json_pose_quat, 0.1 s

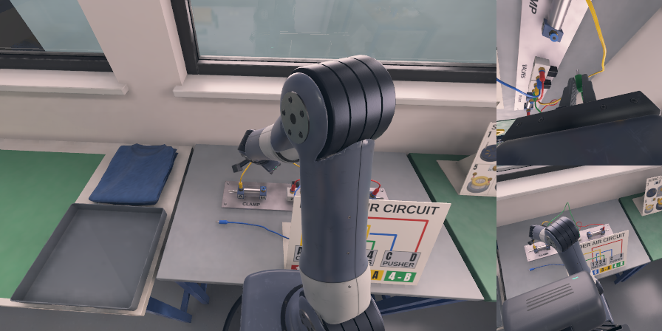R 518 117 179, 46 -23 -86, 66 73 16, 14. Base. Camera 17 159 781, 63 4 -78, 6 -100 0
{"arm": {"position": [0.518, 0.117, 0.179], "rotation": [0.263, 0.367, 0.892, -0.019], "gripper": 0.014}, "base": [0.000, 0.000, 0.000]}

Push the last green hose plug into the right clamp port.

{"arm": {"position": [0.494, 0.123, 0.142], "rotation": [0.297, 0.287, 0.909, -0.052], "gripper": 0.000}}
